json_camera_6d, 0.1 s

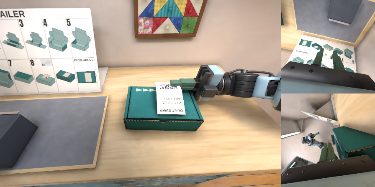R 107 -30 353, -100 -1 4, 2 72 69, 0. L -356 -108 243, -1 54 84, -100 5 -4, 30. Base. Head -3 46. Camera 1181, 0 -70 -72
{"right": {"position": [0.107, -0.030, 0.353], "rotation": [0.035, -0.691, 0.722, 0.018, 0.723, 0.691], "gripper": 0.000}, "left": {"position": [-0.356, -0.108, 0.243], "rotation": [0.061, 0.841, -0.537, -0.998, 0.046, -0.043], "gripper": 0.030}, "base": [0.000, 0.000, 0.000], "head": [-0.051, 0.800]}

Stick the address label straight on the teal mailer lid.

{"right": {"position": [0.107, -0.028, 0.352], "rotation": [0.035, -0.691, 0.722, 0.018, 0.723, 0.690], "gripper": 0.002}, "left": {"position": [-0.314, -0.100, 0.243], "rotation": [0.044, 0.837, -0.545, -0.999, 0.033, -0.031], "gripper": 0.027}, "base": [0.000, 0.000, 0.000], "head": [-0.050, 0.800]}
